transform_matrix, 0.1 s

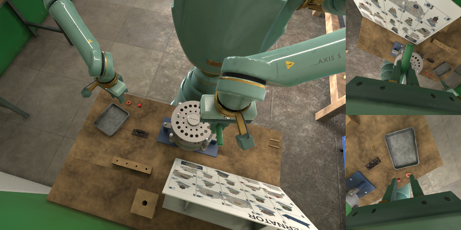R 367 -334 891, -1 0 -100, -33 -94 0, 33. L 465 42 1097, 0 1 -100, 24 -97 -1, 14. Base. Camera 675 -20 1574, -40 -11 -91, -28 96 0
right matrix: 0.944 -0.331 -0.007 0.367 -0.331 -0.944 0.000 -0.334 -0.007 0.002 -1.000 0.891; gripper: 0.033
left matrix: 0.970 0.243 -0.002 0.465 0.244 -0.970 0.005 0.042 -0.001 -0.006 -1.000 1.097; gripper: 0.014
base: 0.000 0.000 0.000

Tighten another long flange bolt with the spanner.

left matrix: 0.975 0.223 0.002 0.465 0.223 -0.975 0.004 0.042 0.003 -0.004 -1.000 1.093; gripper: 0.000
